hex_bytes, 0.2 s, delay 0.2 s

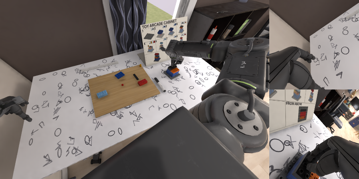R 288 494 576, 0 100 0, 82 -1 57, 4, tips 13 31 104, 20 47 105, 5 48 105, -8 34 56, -18 33 50. L -442 382 163, 0 100 0, 68 0 -73, 81, tips 12 8 104, 20 -86 105, 5 -87 105, -9 -34 55, -18 -33 50. Base. Head -33 55. Camera 1284, 0 82 58, 100 0 0

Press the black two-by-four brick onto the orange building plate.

7FD7FC7DA800800800EDE8008008008008008008008008008008008008008008008018047FD800800800000800800800800800800800800800800800800800800800800800800800800
